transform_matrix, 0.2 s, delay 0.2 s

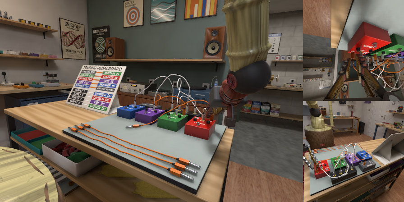R 737 -80 101, 76 38 -53, -45 89 0, 18. Camera 120 -207 253, 81 55 -20, 57 -82 4
matrix: -0.471 -0.454 0.756 0.737 -0.242 0.891 0.385 -0.080 -0.848 -0.001 -0.530 0.101; gripper: 0.018

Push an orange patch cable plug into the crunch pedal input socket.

matrix: -0.598 -0.398 0.695 0.689 -0.147 0.907 0.394 -0.075 -0.788 0.134 -0.601 0.131; gripper: 0.024
